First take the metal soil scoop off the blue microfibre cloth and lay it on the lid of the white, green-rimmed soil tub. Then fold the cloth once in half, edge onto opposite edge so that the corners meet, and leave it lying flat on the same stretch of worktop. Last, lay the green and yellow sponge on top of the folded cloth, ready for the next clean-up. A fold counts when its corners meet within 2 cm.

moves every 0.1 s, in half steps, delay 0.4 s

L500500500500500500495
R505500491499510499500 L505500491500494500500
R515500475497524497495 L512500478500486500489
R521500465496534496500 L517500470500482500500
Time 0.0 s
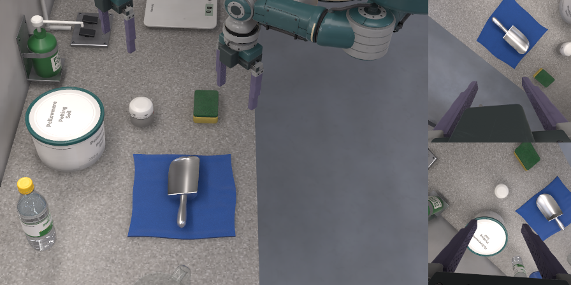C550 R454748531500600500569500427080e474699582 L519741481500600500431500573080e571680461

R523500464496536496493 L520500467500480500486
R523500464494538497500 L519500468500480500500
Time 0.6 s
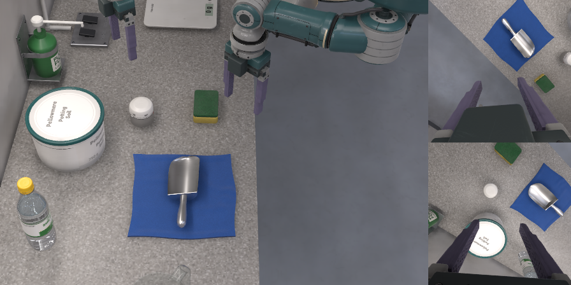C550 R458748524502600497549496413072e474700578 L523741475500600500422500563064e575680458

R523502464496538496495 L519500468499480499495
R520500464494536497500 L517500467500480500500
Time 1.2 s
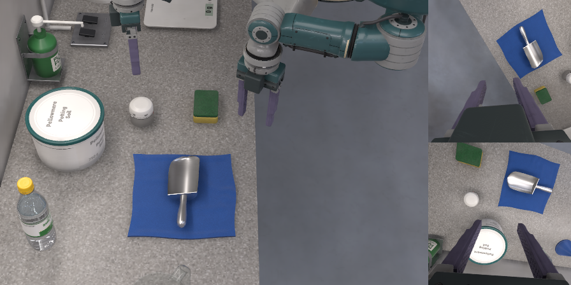C550 R465749512503600491509491401064e476702571 L529741465500600500410500544048e583681455

R521500462496538496497 L517500467500480500495
R521500462494538497500 L520500467500480500500
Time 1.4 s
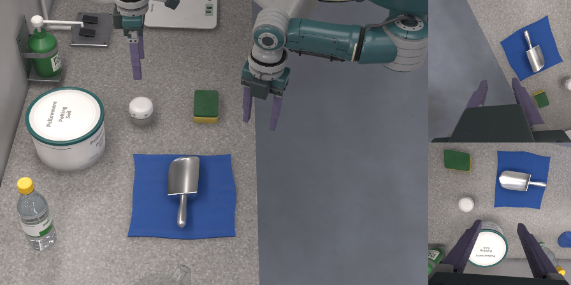C550 R467749508503599488496488401064e477702568 L530741461500600500407500537043e585681455

R521500462494536497500 L520500467499480499495
R521500462496536496500 L519500468499480499500
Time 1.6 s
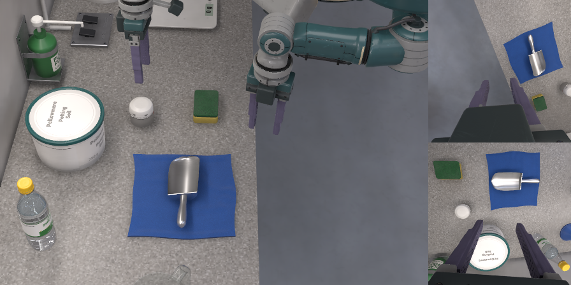C550 R470749505503599486483487402059e478703566 L532741458500600500404500529037e587681454

R520500464496536496495 L517500467500480500495
R520500464494538497500 L519500465500478500500
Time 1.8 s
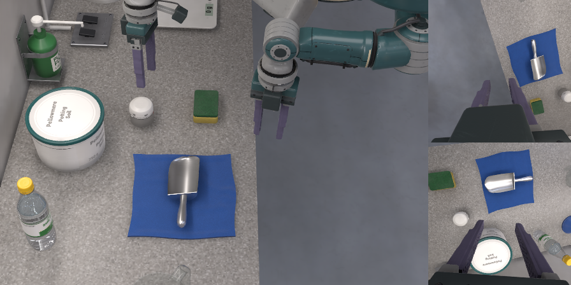C550 R472749501502599484469486406056e479703564 L534741454500600500403500522032e589681454

R520502464494538497500 L519500468500478500500
R520502464496536496500e520508472 L513500477500484500500
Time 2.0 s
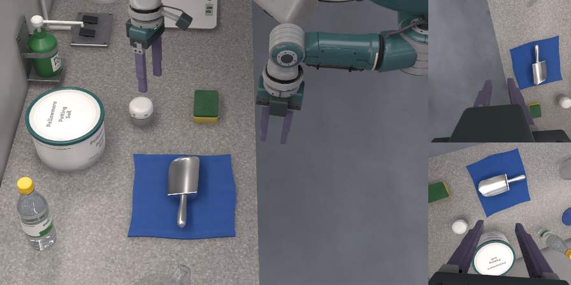C550 R474749497501598482457484411056e480704561 L536741451500600500401500515027e591681453

R521500462496536496495e523508472 L505500488
R521500462494538497500
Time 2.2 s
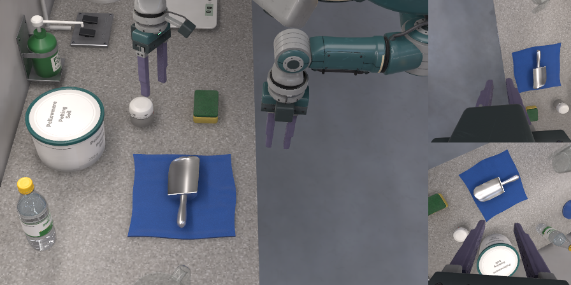C550 R476749493500598481445484418051e482704558 L538741447500600500400500508022e593682453

R520500464494536497497
R519500465494536497500
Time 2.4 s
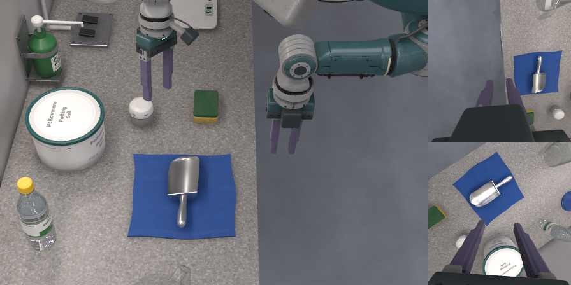C550 R478749489498598479434483427051e483705556 L540741444500600500400500500022e595682453

R520498464493536496500
R520500464494536497500
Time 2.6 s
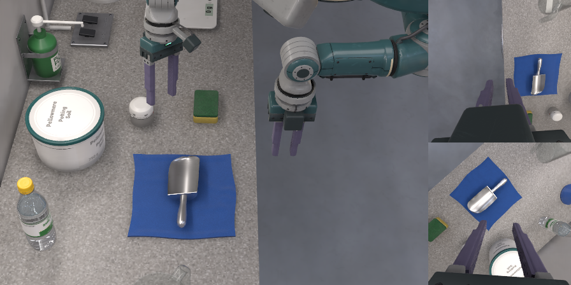C550 R481749485497597478424483437046e486705552 L540741443500600501400500498022e595682453

R520500464496536496495
R520500464496538496500
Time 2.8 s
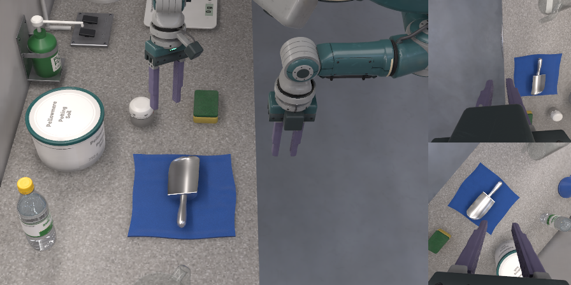C550 R483749481495597477417483448043e488706550 L540741443500600500400500499022e595682453

R519500465494538497500
R521500465494536497500
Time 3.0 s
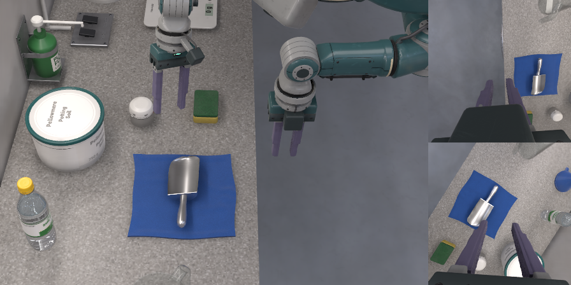C550 R485749478493597475410483460043e490705547 L540741443500600500400500499022e595682453

R521500465494536497500
R516500474496526499500
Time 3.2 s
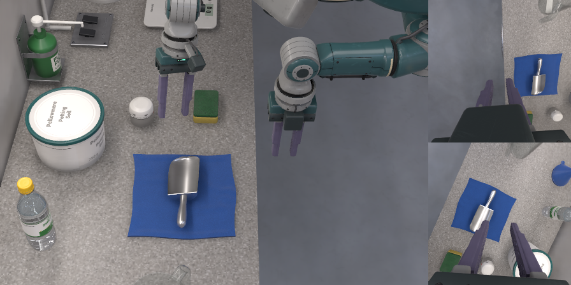C550 R487749474491596475405484473038e493705543 L540741443500600500400500499022e595682453

R507500487499512499497
R500498497
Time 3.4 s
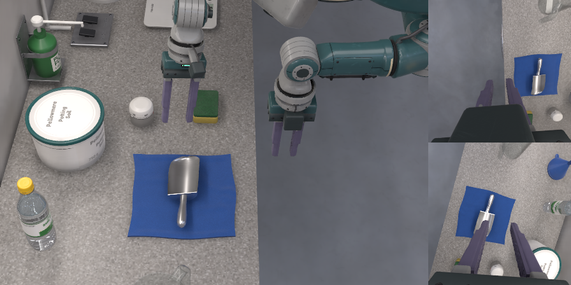C550 R489749470488596475402485487038e496704540 L540741443500600500400500499022e595682453

hold
hold
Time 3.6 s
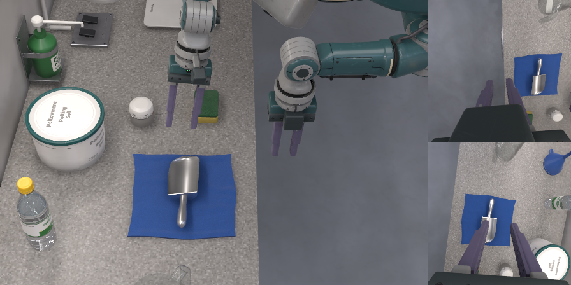C550 R491749467486596475401486499038e500702537 L540741443500600500400500499022e595682453

hold
hold
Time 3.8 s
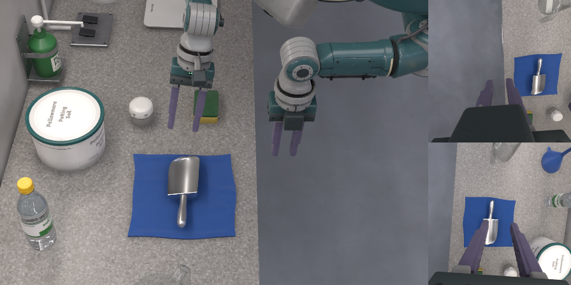C550 R492749466486596475401486502038e502701535 L540741443500600500400500499022e595682453

R500502500
R500508500e501512501 L500506500e501502501
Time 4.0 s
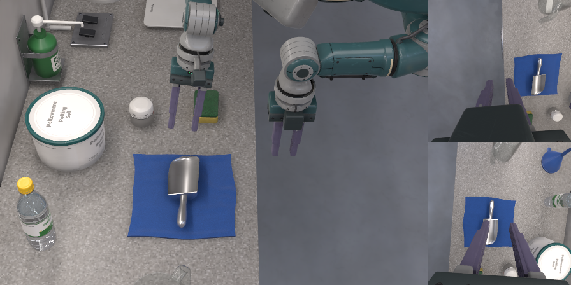C550 R492749466486596475401486502035e502701535 L540741443500600500400500499022e595682453

R500516500e501522501 L500516500e501512501
R500526500e500530500 L501528501e501524499
R500536500e499538501 L500538500e500536500
R500546500e499546501 L500546500e500546500
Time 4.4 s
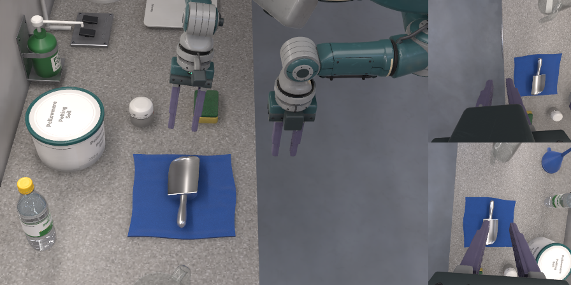C550 R492749466486596475401486502035e502701536 L540741443500600500400500499022e595682453

R500554500e500552503 L500554500e500554500
R500560500e501554501 L500560500e501556499
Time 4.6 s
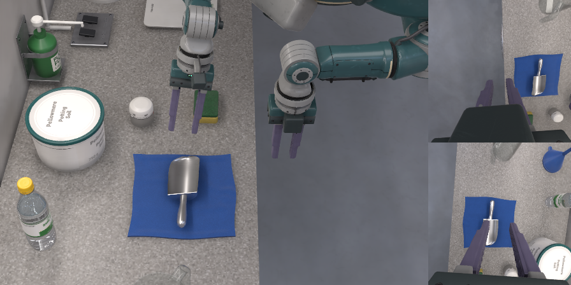C550 R492751466486596475401486502035e502703535 L540744443500600500400500499022e595683453

R500558500e501554501 L500558500e501552499
R500550500e499550501 L500548500e500548500
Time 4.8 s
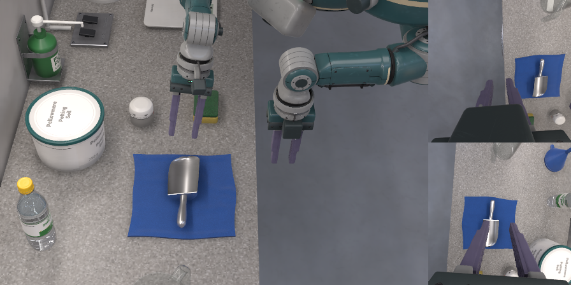C550 R492756466486596475401486502035e502707535 L541748443500600500400500499022e595686453

R500544500e499546501 L500544500e500546500
R500548500e499548501 L500548500e500548500
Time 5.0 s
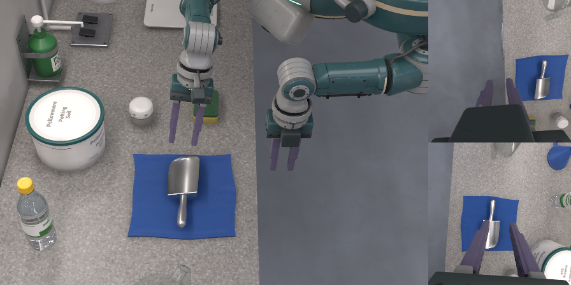C550 R492762466486596475401486502035e502713536 L541754444500600501400500499022e595692453

R500548500e500548500 L500548500e500546500
R500546500e500548500 L500546500e500546500
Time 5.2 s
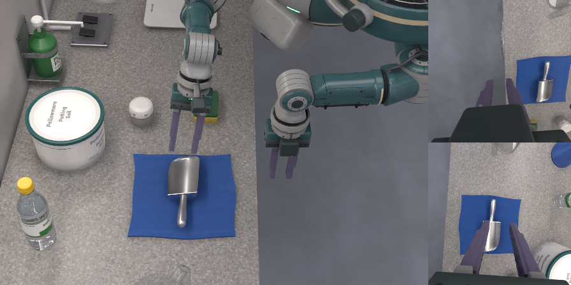C550 R492768466486596475401486502035e502718536 L541760444500600501400500499022e595698453

R500544500e499546501 L500544500e500546500
R500546500e499548501 L500546500e500548500
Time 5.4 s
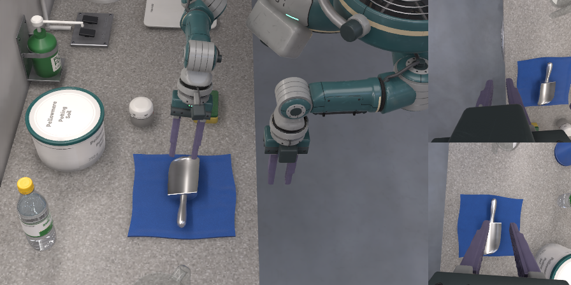C550 R492773466486596475401486502035e502723536 L541765444500600500400500499022e595703453

R500548500e499548501 L500548500e500548500
R500548500e500548500 L500548500e500546500
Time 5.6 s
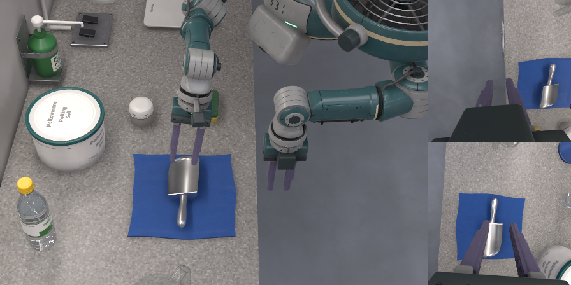C550 R492778466486596475401486502035e502728536 L541770444500600500400500499022e595708453

R500546500e500548500 L500546500e500546500
R500548500e500548500 L500546500e500548500
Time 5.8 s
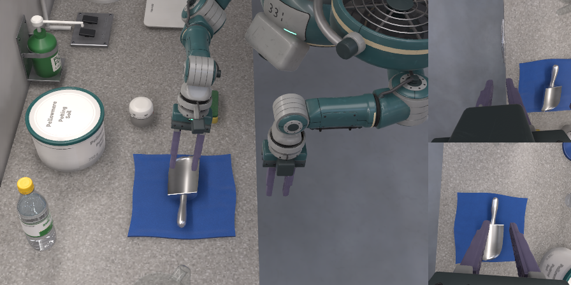C550 R492783466486596475401486502035e502733536 L541775444500600500400500499022e595713453

R501546499e499548501 L500546500e500548500
R500542500e499546501 L500542500e500544500
